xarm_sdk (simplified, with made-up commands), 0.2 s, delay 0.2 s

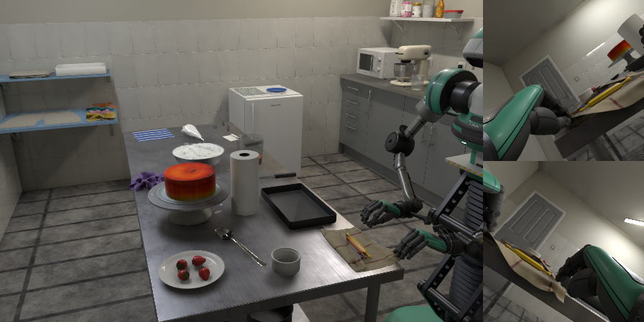R 432 -73 862, 86 10 -50, 49 6 87, 0, tips 11 51 120, 21 47 123, 3 59 127, -13 58 122, -29 61 110. L 460 117 865, 83 -14 -54, -53 9 -84, 0, tips 14 -42 125, 21 -51 126, 3 -49 126, -12 -47 122, -28 -49 109. Base. Camera 1301 1046 1594, -31 -89 -34, -94 33 -1
right.set_servo_cartesian([432.5, -72.7, 862.3, 119.9, 0.2, 96.9])
right.set_gripper_position(0)
right.move_thumb(11.4, 51.0, 120.0)
right.move_index(21.2, 47.3, 122.9)
right.move_middle(2.8, 58.8, 126.7)
right.move_ring(-12.7, 58.3, 122.4)
right.move_little(-29.4, 61.1, 110.2)
left.set_servo_cartesian([460.3, 117.1, 864.8, -122.8, 0.0, -99.7])
left.set_gripper_position(0)
left.move_thumb(14.3, -42.0, 125.1)
left.move_index(21.3, -50.9, 125.8)
left.move_middle(2.9, -49.1, 125.5)
left.move_ring(-12.3, -47.4, 121.9)
left.move_little(-27.7, -48.8, 108.8)
base.move(0.0, 0.0, 0.0)

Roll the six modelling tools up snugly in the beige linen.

right.set_servo_cartesian([437.7, -66.7, 844.6, 119.9, 0.2, 96.9])
right.set_gripper_position(388)
right.move_thumb(15.4, 17.8, 124.3)
right.move_index(21.3, 75.9, 125.4)
right.move_middle(3.8, 75.8, 125.7)
right.move_ring(-12.7, 76.9, 121.7)
right.move_little(-27.8, 79.0, 109.5)
left.move_thumb(19.6, -77.9, 106.2)
left.move_index(19.0, -30.2, 115.7)
left.move_middle(4.9, -39.1, 119.9)
left.move_ring(-12.3, -47.3, 122.0)
left.move_little(-27.2, -49.5, 109.7)
base.move(-0.2, 0.1, 0.0)
